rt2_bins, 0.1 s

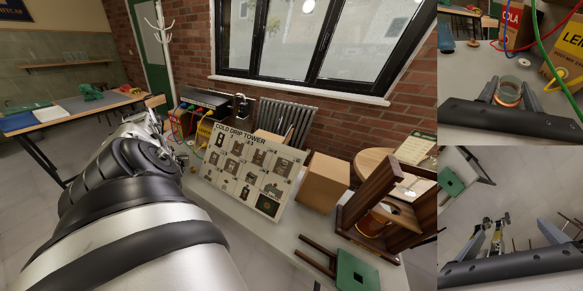R 325 -301 325, 0 0 -100, 0 -100 0, 110. L 216 757 53, 34 89 -31, 93 -36 0, 49. Base. Head 60 35. Camera 84 76 588, 41 71 -58, 87 -50 0

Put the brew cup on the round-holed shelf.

0 128 128 128 128 128 128 0 128 127 130 128 128 128 165 128 128 128 128 128
